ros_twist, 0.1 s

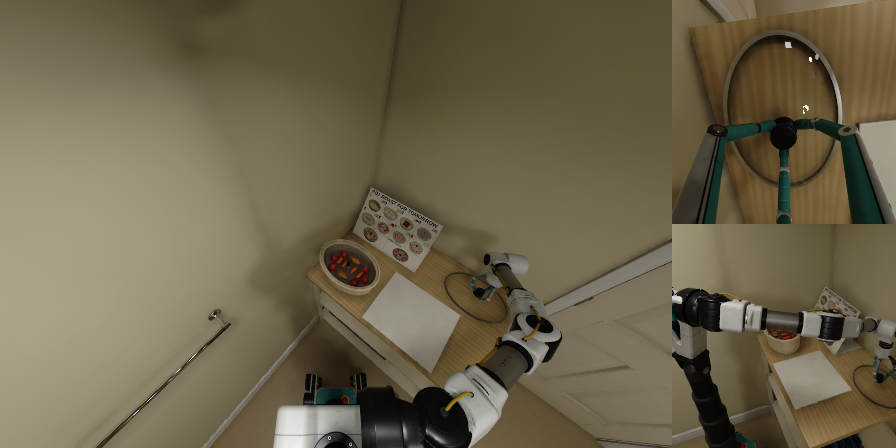R 503 -706 53, 0 0 -100, -23 97 0, 30, tips 0 -21 199, 20 11 199, -18 10 200. Base. Camera 50 -14 1195, 61 1 -79, 0 -100 -1

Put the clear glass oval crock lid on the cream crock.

twist: {linear: {x: 0.000, y: 0.000, z: 0.000}, angular: {x: 0.00, y: 0.00, z: 0.00}}
gripper: {position: 0.023}
thumb: {thumb_x: 0.000, thumb_y: -0.049, thumb_z: -0.006}
index: {index_x: 0.000, index_y: 0.000, index_z: 0.000}
middle: {middle_x: -0.022, middle_y: 0.011, middle_z: -0.007}
cmd_vel: {linear: {x: 0.000, y: 0.000}, angular: {z: 0.00}}
